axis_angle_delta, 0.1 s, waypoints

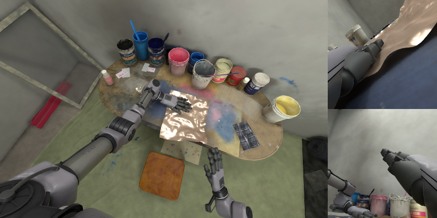R 326 -110 577, 45 85 -29, 50 3 87, 30, tips 56 104 75, 30 143 97, 5 153 102, -20 144 97, -45 124 84. L 578 108 455, 6 -41 -91, -14 90 -41, 29, tips 56 -104 74, 30 -143 97, 5 -153 102, -20 -144 98, -45 -123 84. Base. Camera 216 26 1247, 39 18 -91, 42 -91 0

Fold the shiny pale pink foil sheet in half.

right position: -0.1 0.0 0.1; gripper: 2.9; thumb: 0.0 0.0 0.0; index: 0.0 0.0 0.0; ring: 0.0 0.0 0.1; little: 0.0 0.0 0.0
left position: -0.3 0.0 -0.4; rotation: 0.95 0.22 0.21 1.4; gripper: 2.8; thumb: -0.1 0.0 0.0; index: 0.0 -0.3 -0.6; middle: 0.0 0.5 0.6; ring: 0.0 0.2 0.2; little: 0.0 -0.1 0.0
base: -0.9 0.3 -0.4
